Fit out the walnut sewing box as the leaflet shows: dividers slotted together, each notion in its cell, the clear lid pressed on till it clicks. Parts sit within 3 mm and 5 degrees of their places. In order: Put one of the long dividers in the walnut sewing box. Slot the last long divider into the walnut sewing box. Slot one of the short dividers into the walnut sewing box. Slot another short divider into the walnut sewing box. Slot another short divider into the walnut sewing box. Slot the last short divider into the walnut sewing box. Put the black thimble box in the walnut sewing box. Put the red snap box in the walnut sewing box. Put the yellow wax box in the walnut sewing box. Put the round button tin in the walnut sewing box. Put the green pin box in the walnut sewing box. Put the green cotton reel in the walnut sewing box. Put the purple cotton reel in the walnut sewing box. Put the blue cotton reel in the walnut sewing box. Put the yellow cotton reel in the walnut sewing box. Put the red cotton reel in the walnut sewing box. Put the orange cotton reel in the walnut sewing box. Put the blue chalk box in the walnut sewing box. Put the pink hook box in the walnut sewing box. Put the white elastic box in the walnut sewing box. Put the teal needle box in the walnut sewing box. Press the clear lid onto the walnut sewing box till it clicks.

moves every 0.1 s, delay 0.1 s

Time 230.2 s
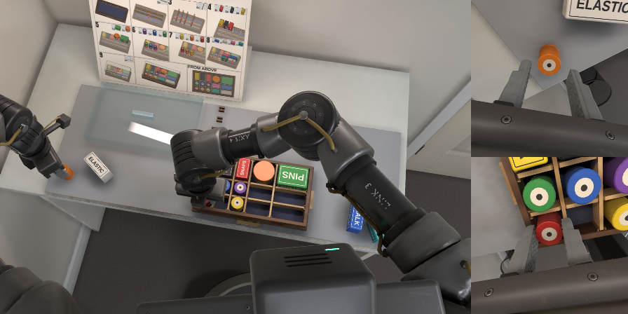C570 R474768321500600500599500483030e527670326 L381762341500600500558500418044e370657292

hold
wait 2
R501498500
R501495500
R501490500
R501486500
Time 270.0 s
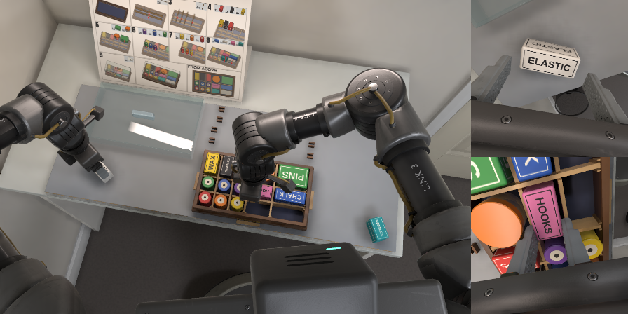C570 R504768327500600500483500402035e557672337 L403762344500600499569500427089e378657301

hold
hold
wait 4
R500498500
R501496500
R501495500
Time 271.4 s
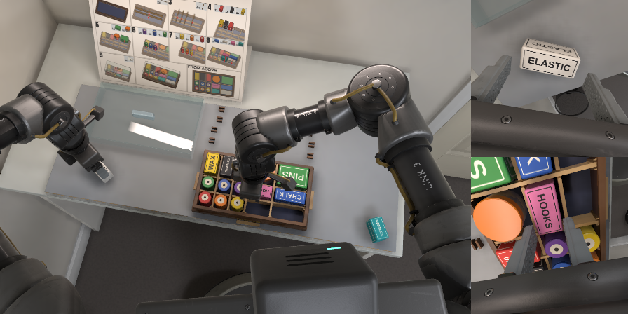C570 R504765327500600500482500402034e557669338 L403762344500600499569500427089e378657301

R503486499500498500500
R506487498500495500500
R512490496500491500504
R518494494500487500500
R523498493500484500500e516492503
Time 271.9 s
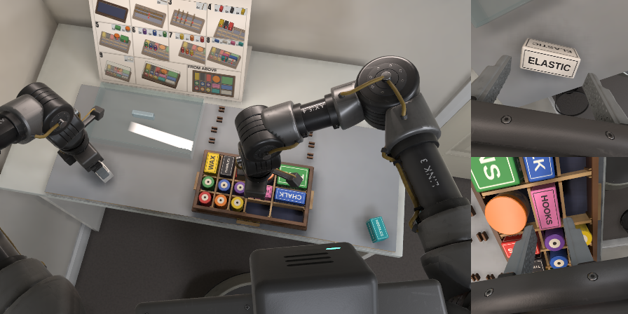C570 R507759326500600500490500401034e560665339 L403762344500600499569500427089e378657301

R525500492500482500500
R525500493500482500500
R526500492500482500500
R525500492500481500500
R525501492500481500500
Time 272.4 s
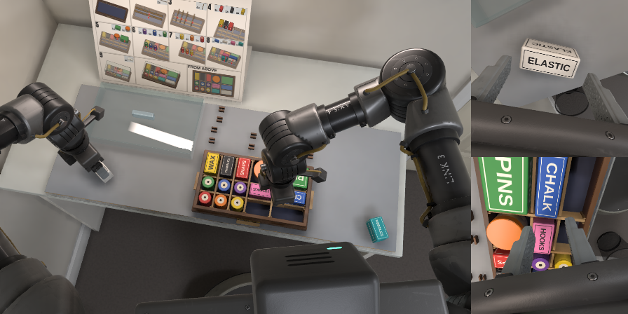C570 R519758322500600500521500402038e571662340 L403762344500600499569500427089e378657301

R525502492499482499500
R525501491500482500500
R525501491500481500500
R526501491500482500500
R525500492500482499504
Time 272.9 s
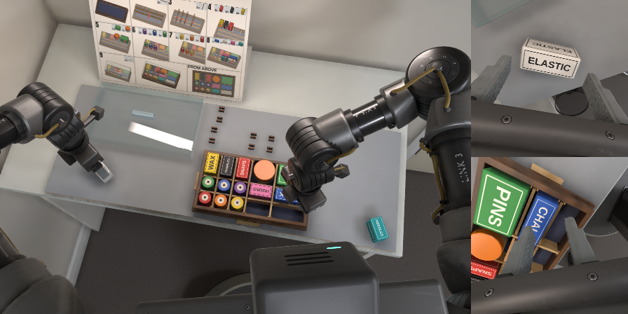C570 R532759318500600500552501415038e581662340 L403762344500600499569500427089e378657301

R526500492500482500500
R525501492500481500500e521497498
R526501491500481500500
R525501492499482499503
R525500492500482500500
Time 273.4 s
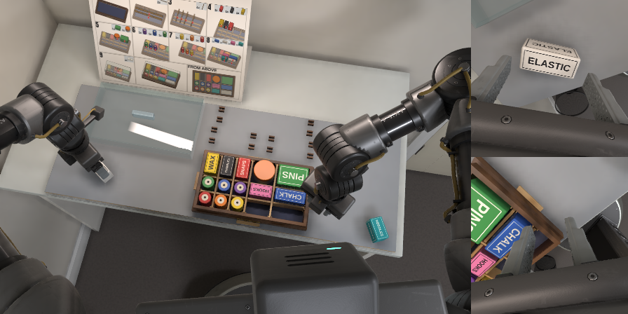C570 R546759314500600500577501437038e593661339 L403762344500600499569500428089e378657301

R525501492500482500500
R526501491500481500500
R525501492500482500500
R526501492500482500500
R525501492500482499500
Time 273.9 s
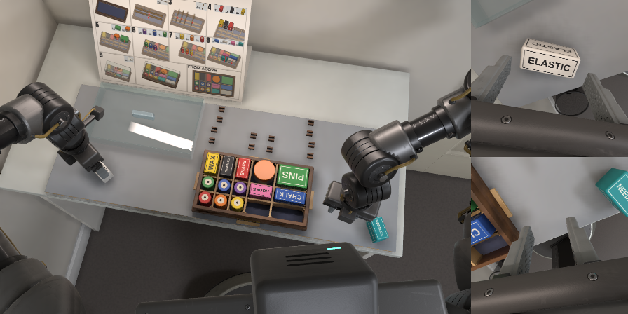C570 R559759310499600500594501465041e606662336 L403762344500600499569500427089e378657301

R526501492500481499505
R525501492500481500500
R526501492500482500500e531499486
R526501492500482500500
R523502493500483500500
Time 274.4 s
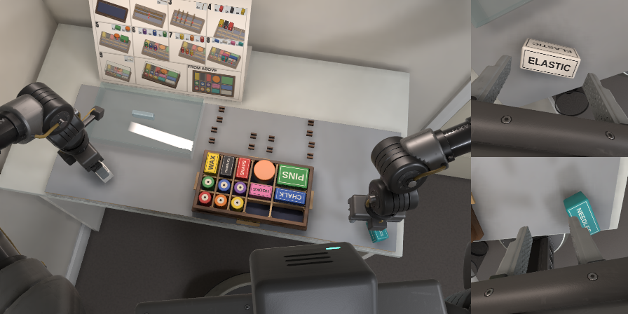C570 R572760306500600500600500498046e621663329 L403762344500600499569500427089e378657301

R521503493500485500500 L500500500
R516504495500489500500
R510506496500492500503
R505506498
R502504500
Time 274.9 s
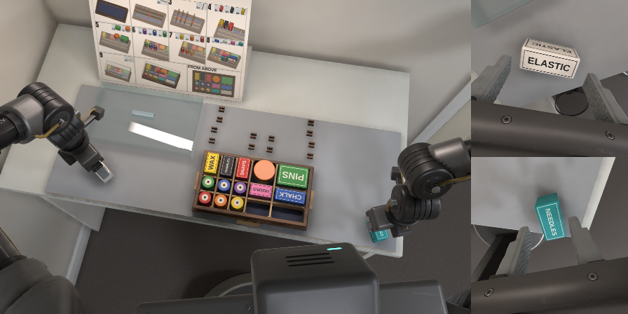C570 R581762303500600500598500522046e633664322 L403762344500600499569500427089e378657301

R500502500500500500495
hold
hold
R500500500
hold
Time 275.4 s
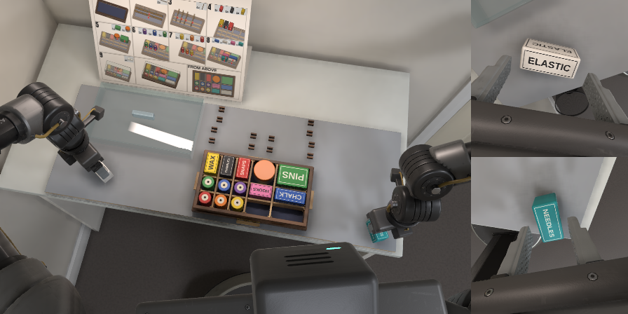C570 R582763302500600500597500523044e633666321 L403762344500600499569500427089e378657301

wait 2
L500502500
L500504499
L500506499
L500508500
L500509500
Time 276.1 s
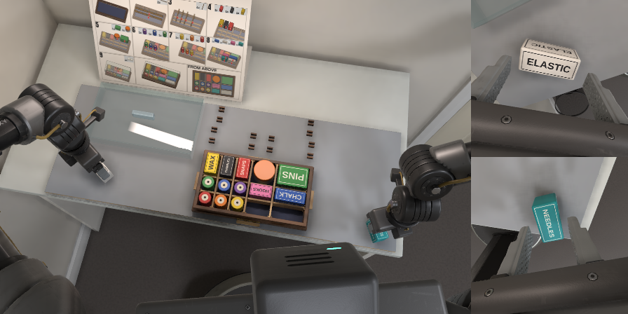C570 R582763302500600500597500523044e633666321 L403764344500600499569500427089e378658301

L500509500
L500509500
L500509500
L500507500
L500505500
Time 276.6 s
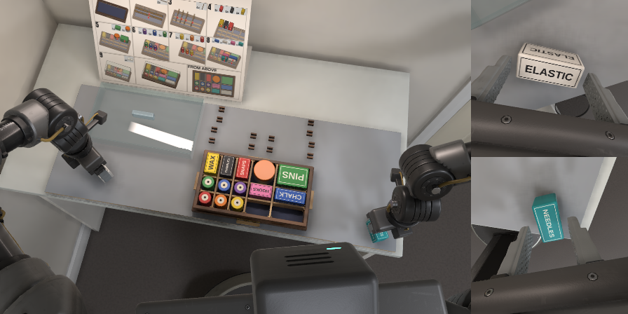C570 R582763302500600500597500523044e633666321 L403768344500600499569500428089e379661302

hold
L500501500
hold
L501500500
hold
L501500500501500500495
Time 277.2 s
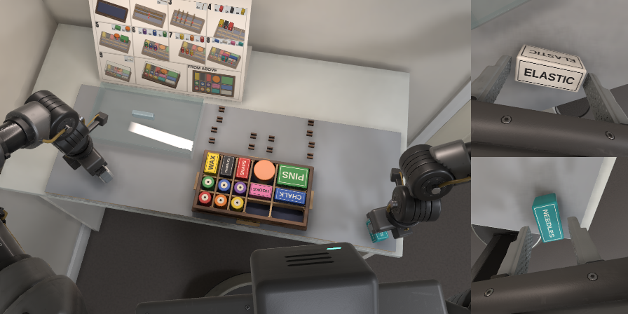C570 R582763302500600500597500523044e633666321 L403770344500600499569500428089e379662302

L500500500
L499500499500500500495
L499499499500500500495
hold
L500500500500500500495
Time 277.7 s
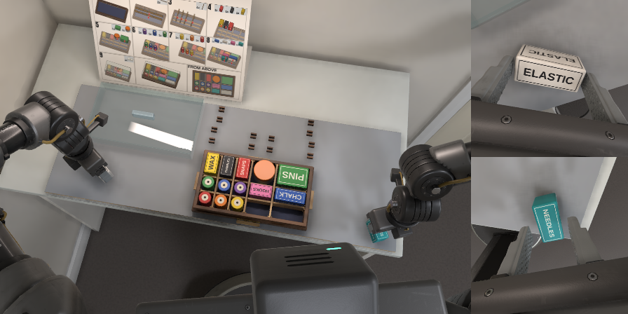C570 R582763302500600500597500523044e633666321 L403770344500600500569500427084e379662302

L500500500500500500495
hold
hold
L500500500500500500495
hold
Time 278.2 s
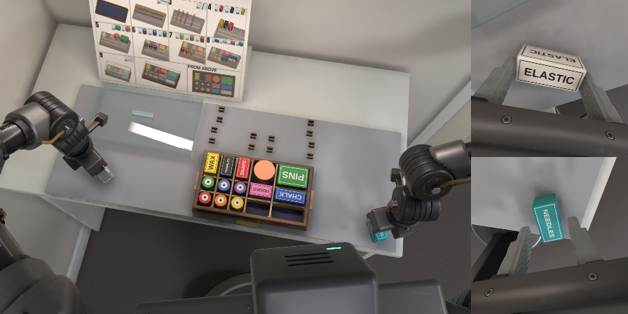C570 R582763302500600500597500523044e633666321 L403770344500600500569500428075e379662302

L500500500500500500495
L500500500500500500504
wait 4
L501500501
hold
L501500501
hold
hold
L500497500
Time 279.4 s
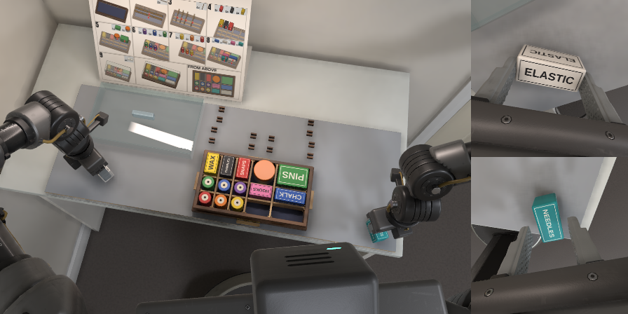C570 R582763302500600500597500523044e633666321 L403770344500600500569500428074e379662302

L500494500
L500489500
L500484500
L500480500
L500477499
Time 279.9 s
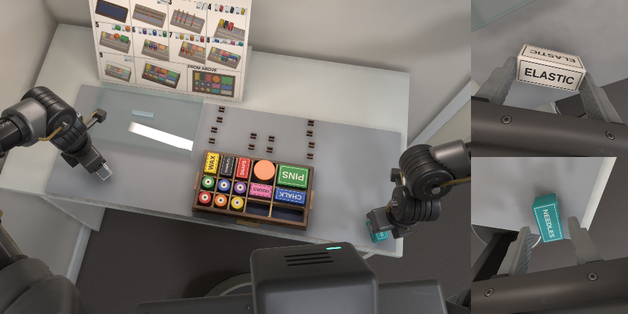C570 R582763302500600500597500523044e633666321 L403765344500600500569500427074e378659302

L502478499
L506479499499499500500
L514484496499498500500
L522489494500497500500
L530494492500496500500
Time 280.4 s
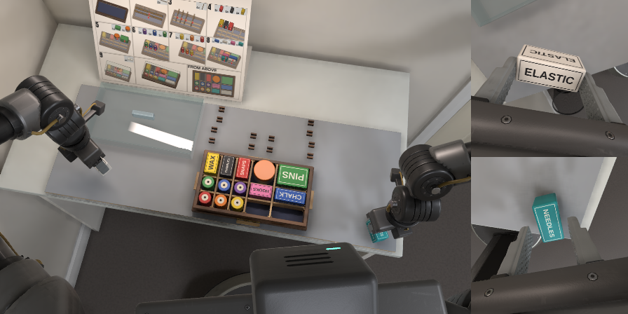C570 R582763302500600500597500523044e633666321 L407755343500600500570500429074e377653300

L536497491500495500500e511498512
L540499490499494499500
L541500490500494499500
L541500489500494500500
L541500489500494500500
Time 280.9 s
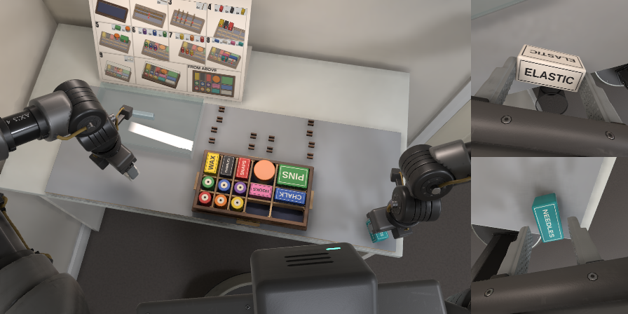C570 R582763302500600500597500523044e633666321 L426753338500600500577500436074e383653306

L541500489499494500500
L541500489499494500500
L541500490500494500500
L541500490500494500500e530503519
L541500490500494499500
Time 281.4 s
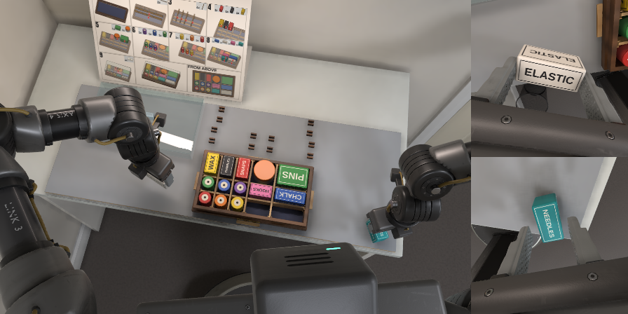C570 R582763302500600500597500523044e633666321 L447753333500600500584500445074e395656316

L541500489500494499500
L540501489500494500500
L541500490500494500500
L541500490500495500500
L541499489500494500500e540503513
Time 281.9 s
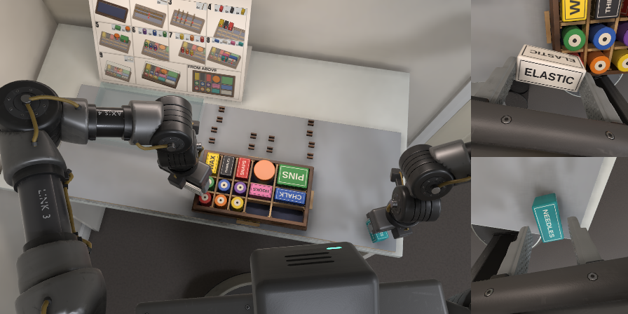C570 R582763302500600500597500523044e633665321 L468754328500600500589500455074e412659324

L541499489500494500500e543496513
L541499489500494500500e545492511
R500500500 L540500489500494500500e544495508
L540499490500494500500
L540501489500494500500
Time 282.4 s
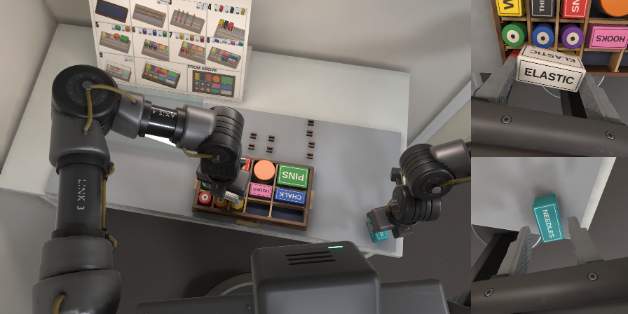C570 R582763303500600500597500523044e633665321 L490753322500600500594500465074e434657330

L541499489500494499500
L541499489500494499500
L540500489500494500500
L541500489500495500500e543501496
L539500490501495500500
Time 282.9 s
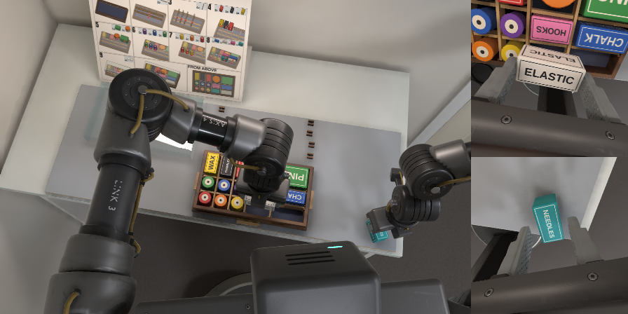C570 R582763303500600500597500523044e633665321 L511753316500600499597500475074e455660330

L534501491501495500500
L529503492500495500500
L519507495
L511510498500498499500
L504512499
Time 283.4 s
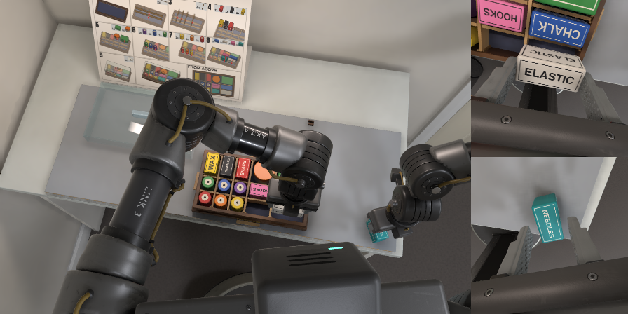C570 R582763302500600500597500523044e633665321 L526755313500600500598500482074e472662327

L501511500
L500507500
L500504499
L500502499
hold
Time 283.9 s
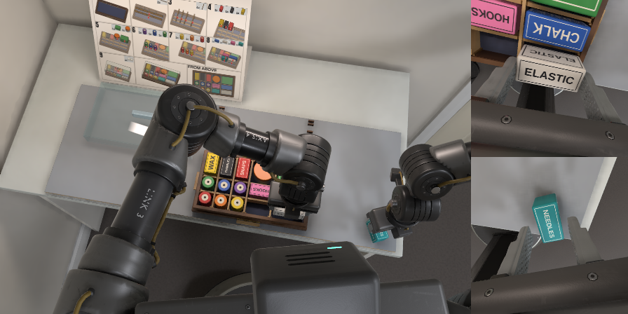C570 R582763303500600500597500523044e633665321 L526760312501600500599499483074e473666327

hold
L499501500
L498501500
L498503500
L499504500
L499506500
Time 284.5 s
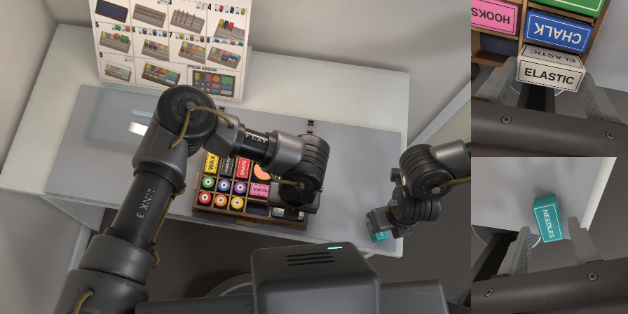C570 R582763302500600500597500523044e633665321 L526761312501600500598499483074e472666327

L500506500
L500507500
L500508500
L500509499
L500509500
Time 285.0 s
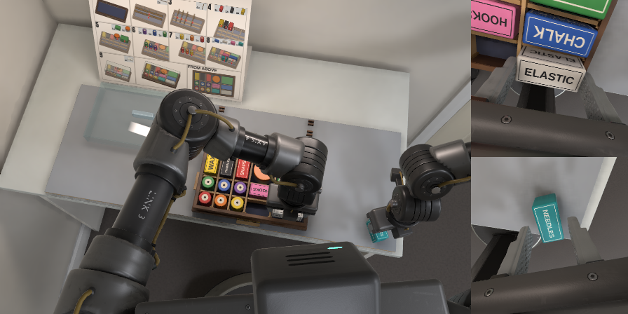C570 R582763302500600500597500523044e633665321 L526765312501600500599499483074e472669326

L500508500
L500506500
L500504499
L500503500
hold
